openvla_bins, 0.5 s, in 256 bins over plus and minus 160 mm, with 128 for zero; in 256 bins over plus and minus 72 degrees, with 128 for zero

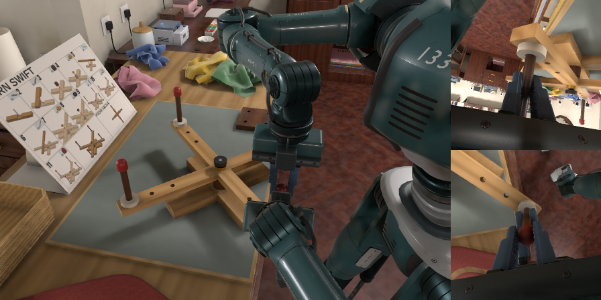R 103 69 665, 0 80 60, 98 11 -15, 20. L 103 119 698, 16 5 99, -98 -11 16, 12. Base. Camera 645, 0 -80 -59

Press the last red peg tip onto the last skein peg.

128 128 128 128 128 128 0 128 129 128 128 128 128 1 128 128 128
